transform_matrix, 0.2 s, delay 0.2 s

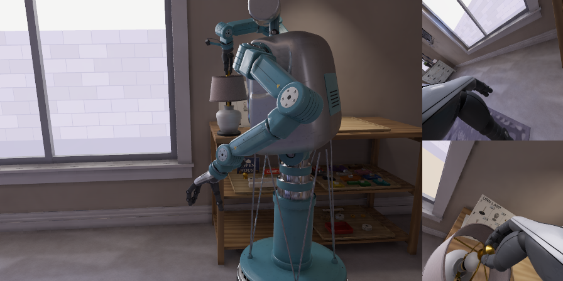R 457 -254 1068, 0 0 -100, 23 -97 0, 17, tips 15 28 125, 23 60 125, 6 60 125. L 191 375 630, 0 0 -100, -100 0 0, 96, tips 15 12 123, 21 -106 124, 4 -106 125. Base. Camera -397 1263 1097, 52 -82 -22, -85 -53 -2
right matrix: 0.974 0.228 0.004 0.457 0.228 -0.974 0.000 -0.254 0.004 0.001 -1.000 1.068; gripper: 0.017; thumb: 0.015 0.028 0.125; index: 0.023 0.060 0.125; middle: 0.006 0.060 0.125
left matrix: 0.004 -1.000 -0.004 0.191 -1.000 -0.004 -0.001 0.375 0.001 0.004 -1.000 0.630; gripper: 0.096; thumb: 0.015 0.012 0.123; index: 0.021 -0.106 0.124; middle: 0.004 -0.106 0.125
base: 0.000 0.000 0.000

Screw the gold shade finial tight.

right matrix: 0.990 -0.138 0.000 0.456 -0.138 -0.990 -0.004 -0.255 0.001 0.004 -1.000 1.067; gripper: 0.021; thumb: 0.015 0.027 0.125; index: 0.024 0.062 0.126; middle: 0.006 0.062 0.125
left matrix: 0.004 -1.000 -0.004 0.191 -1.000 -0.004 -0.001 0.375 0.001 0.004 -1.000 0.631
